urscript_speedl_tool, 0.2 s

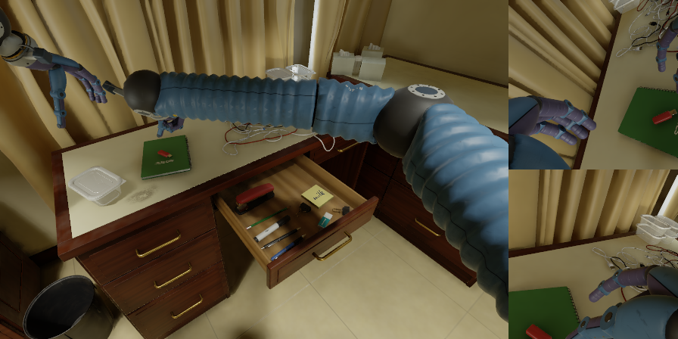R -272 381 629, -40 89 22, 43 -2 90, 14, tips 22 41 143, 23 106 142, 7 34 80, -9 32 71. L -433 280 583, 0 100 0, -20 0 -98, 116, tips 15 27 139, 23 -111 142, 6 -111 142, -11 -111 137. Camera 631, -2 64 77, 100 3 0

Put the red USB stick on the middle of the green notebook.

halt
